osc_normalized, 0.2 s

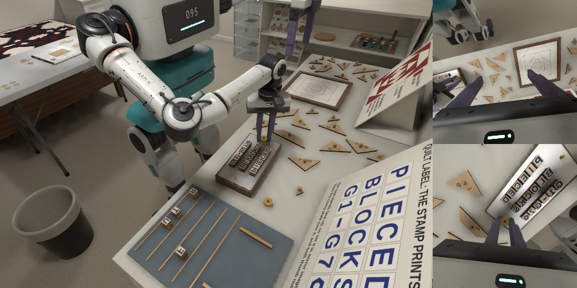R 395 47 828, 0 0 -100, -78 -62 0, 23. L 339 340 1037, 0 0 -100, 0 100 0, 128. Base. Camera 691 -540 1387, -49 56 -67, 77 63 -4

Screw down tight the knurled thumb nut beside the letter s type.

[0.001, 0.003, 0.005, 0.000, 0.000, -0.464, 0.79, 0.000, 0.000, 0.000, 0.000, 0.000, 0.000, -1.00, 0.000, 0.000, 0.000]
